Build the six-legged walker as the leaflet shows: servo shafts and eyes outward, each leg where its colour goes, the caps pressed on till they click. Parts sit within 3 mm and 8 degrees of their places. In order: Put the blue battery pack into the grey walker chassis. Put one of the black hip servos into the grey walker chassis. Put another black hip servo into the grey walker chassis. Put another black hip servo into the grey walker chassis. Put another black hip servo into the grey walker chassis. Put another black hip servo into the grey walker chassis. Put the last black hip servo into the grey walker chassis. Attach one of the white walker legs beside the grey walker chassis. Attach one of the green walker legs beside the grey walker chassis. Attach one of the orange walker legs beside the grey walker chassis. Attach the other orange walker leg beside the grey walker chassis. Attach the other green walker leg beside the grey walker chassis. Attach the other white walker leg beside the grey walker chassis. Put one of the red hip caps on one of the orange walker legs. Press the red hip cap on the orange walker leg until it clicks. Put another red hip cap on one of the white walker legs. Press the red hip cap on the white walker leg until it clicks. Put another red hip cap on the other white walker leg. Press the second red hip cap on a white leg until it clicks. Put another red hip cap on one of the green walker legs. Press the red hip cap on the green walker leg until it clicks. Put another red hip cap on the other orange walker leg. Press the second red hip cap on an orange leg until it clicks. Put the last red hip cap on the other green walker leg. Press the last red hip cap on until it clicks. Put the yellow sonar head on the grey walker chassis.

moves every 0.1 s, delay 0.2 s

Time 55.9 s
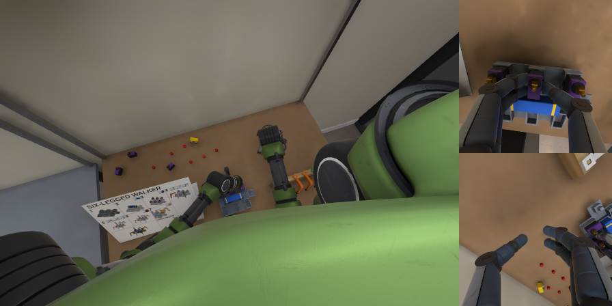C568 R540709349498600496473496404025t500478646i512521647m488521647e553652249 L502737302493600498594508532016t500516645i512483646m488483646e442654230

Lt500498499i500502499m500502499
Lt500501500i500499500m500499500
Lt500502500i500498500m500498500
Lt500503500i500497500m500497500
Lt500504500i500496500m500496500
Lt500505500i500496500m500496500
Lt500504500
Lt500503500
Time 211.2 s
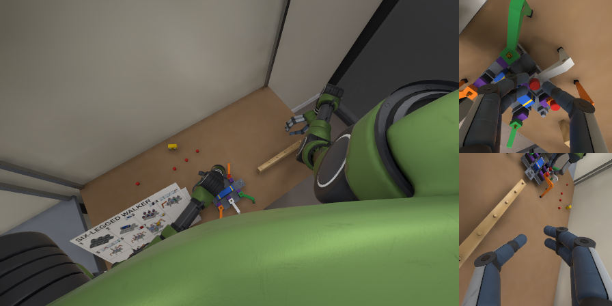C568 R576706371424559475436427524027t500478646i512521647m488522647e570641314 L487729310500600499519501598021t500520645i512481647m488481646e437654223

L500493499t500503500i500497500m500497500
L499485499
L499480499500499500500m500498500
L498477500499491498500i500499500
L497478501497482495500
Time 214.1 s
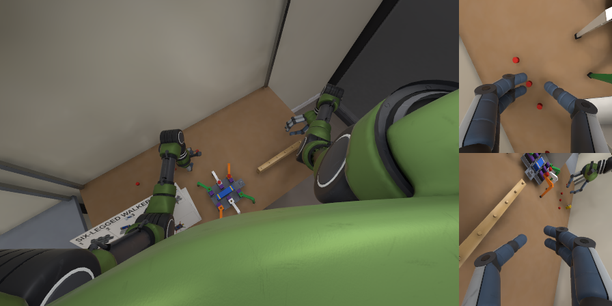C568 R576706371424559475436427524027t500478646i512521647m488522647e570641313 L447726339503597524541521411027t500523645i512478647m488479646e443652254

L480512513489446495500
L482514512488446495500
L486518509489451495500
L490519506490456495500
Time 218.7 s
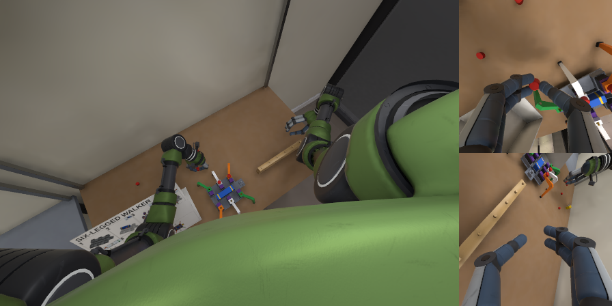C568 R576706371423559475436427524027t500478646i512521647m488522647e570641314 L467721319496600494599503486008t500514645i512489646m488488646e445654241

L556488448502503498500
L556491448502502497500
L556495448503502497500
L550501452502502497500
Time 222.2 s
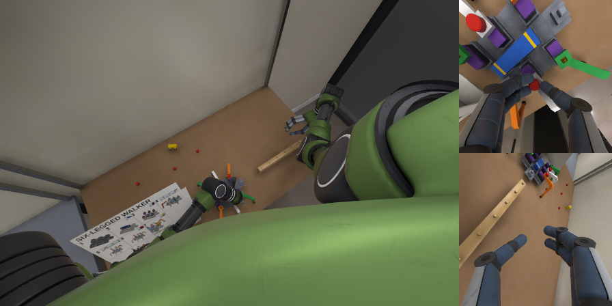C568 R576706371423559475436427524027t500478646i512521647m488522647e570641314 L503729287499600500598501481012t500516645i512488646m488486647e436653222

Li500496500m500497500
Lt500501500
Li500497500
L499498499
L499495499
L498492499t500501500
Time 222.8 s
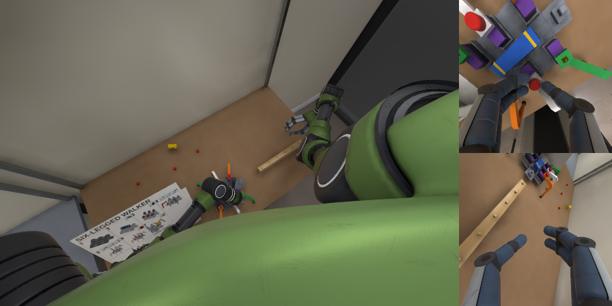C568 R576706371423559475436427524027t500478646i512521647m488522647e570641314 L503729287499600500598501481020t500519645i512482646m488481647e436653222

L496490500
L495490500t500496500i500504500m500505500
L496491500500500499500
L498494499i500504500m500505500
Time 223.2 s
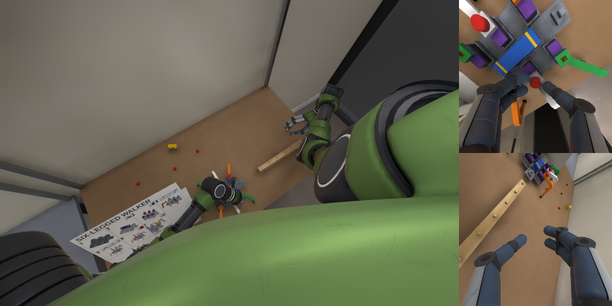C568 R576706371423559475436427524027t500478646i512521647m488522647e570641314 L502727287499600500598501481021t500520645i512481646m488481647e435653221

L499497499t500496500i500505500m500505500
Lt500496500m500505500
L500500499t500496500i500505500m500505500
L500501499t500496500i500505500m500506500
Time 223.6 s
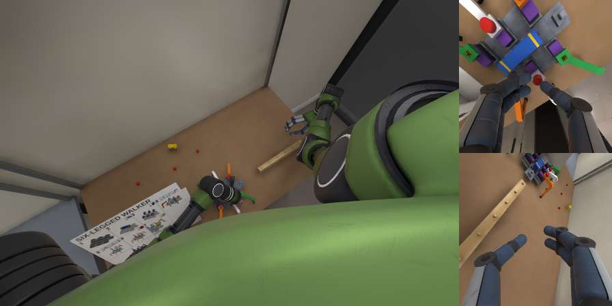C568 R576706371423559475436427524027t500478646i512521647m488522647e570641314 L501725287500600500598500481010t500515645i512487646m488487647e435653221

L500502499t500496500i500505500m500506500
L499503499t500496500i500505500m500505500
L499504499t500496500i500505500
L499506499t500496500
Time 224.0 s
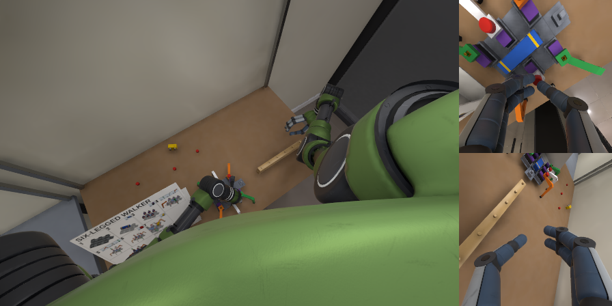C568 R576706371423559475436427524027t500478646i512521647m488522647e570641314 L501725287500600500598500481000t500510645i512492647m488494647e435653221

L499508498t500496498i500504498m500505498
L498511498t500490495i500509496m500510495
L498514498t500483491i500514493m500516492
L498513498t500482491i500514493m500516492
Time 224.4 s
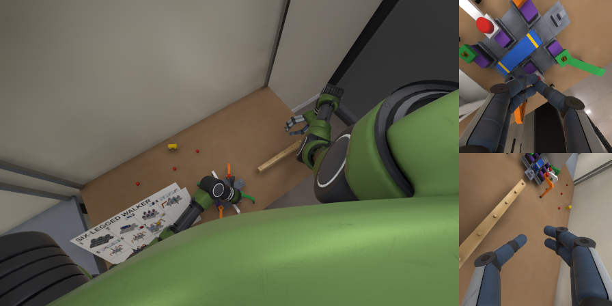C568 R576706371423559475436427524027t500478646i512521647m488522647e570641314 L502726287500600500598500481000t500506644i512496646m488495647e435653221

L499513498
Lt500486492
hold
hold
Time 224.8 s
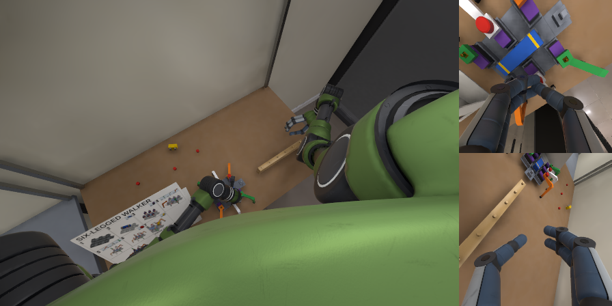C568 R576706371424559475436427524027t500478646i512521647m488522647e571641315 L502727288500600500598500481000t500502642i512498644m488497645e436653222

L499507498t500490495i500509496m500512495
L499503498t500491496i500508497m500510496
L500499498t500497498i500502498m500504498
L500496498t500509502i500491501m500492501
L500496498t500517503i500484502m500484502
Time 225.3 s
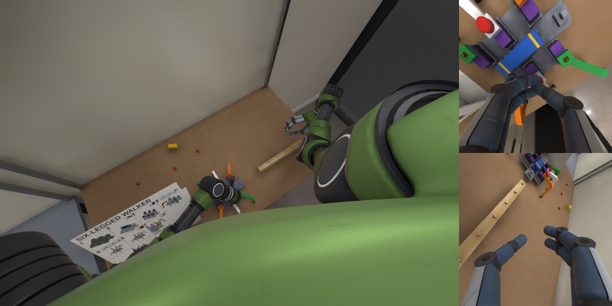C568 R576706371424559475436427524027t500478646i512521647m488522647e570641314 L501727287500600500598500481000t500502642i512498645m488498645e436653221

Lt500516503i500485502
L499499498t500511502m500489501
L500501498
L502504498i500498500
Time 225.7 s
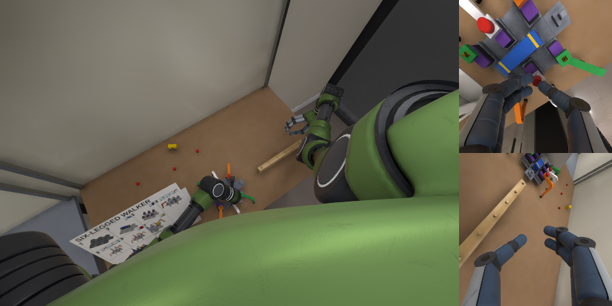C568 R576706371423559475436427524027t500478646i512521647m488522647e570641314 L501726287500600500598500481016t500517645i512484646m488484647e435653221

L504507498
L503508499
L502507499
L500505499
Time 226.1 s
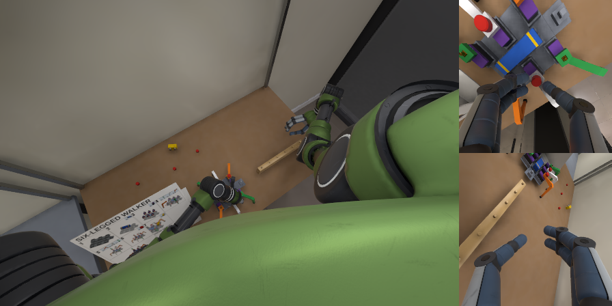C568 R576706371423559475436427524027t500478646i512521647m488522647e570641314 L502728287500600500598500481021t500520645i512481646m488481647e436653222

hold
hold
Lt500496500i500504500m500504500
Lt500495500i500505500m500505500
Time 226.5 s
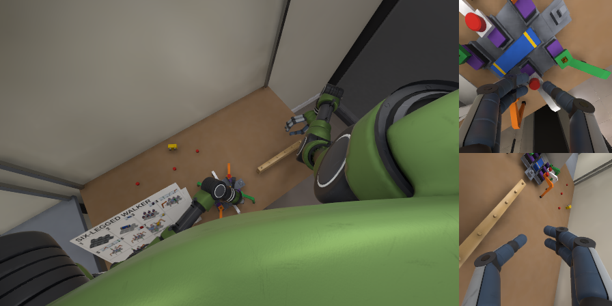C568 R576706371423559475436427524027t500478646i512521647m488522647e570641314 L503729287500600500598500481021t500520645i512481646m488481647e436653222

Lt500495500m500505500
Lt500495500i500505500m500505500
Lt500495500i500505500m500505500
Lt500501500i500505500m500505500
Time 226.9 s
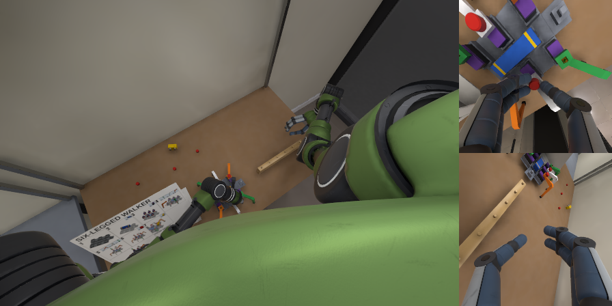C568 R576706371423559475436427524027t500478646i512521647m488522647e570641314 L503729287500600500598500481010t500514646i512487647m488487647e436653222

Lt500498499i500501499m500502499
Lt500494497i500503498m500503498
Lt500489496i500504498m500504498
Li500505498m500505498
Lt500492497i500506498m500506498
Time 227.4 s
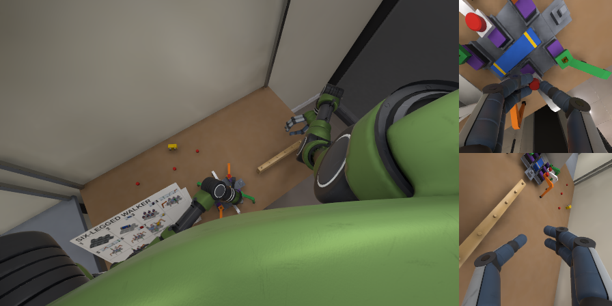C568 R576706371423559475436427524027t500478646i512521647m488522647e570641314 L503729287500600500598500481008t500513645i512487646m488487647e436653222

L500498499m500507497
L500497499
hold
hold
